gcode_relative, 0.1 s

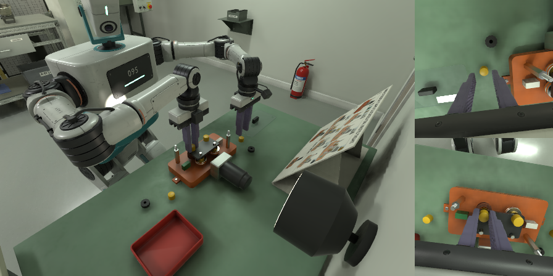R 393 -42 83, 0 0 -100, 29 96 0, 21. L 512 159 58, 0 -1 -100, -29 -96 1, 36. Base. Camera 692 -508 575, -35 69 -64, 89 45 -1

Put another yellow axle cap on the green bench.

T1 G91 G1 X0.0 Y0.0 Z0.0 A0.0 B0.0 C0.0 S0.0
T2 G91 G1 X-0.4 Y-0.9 Z9.9
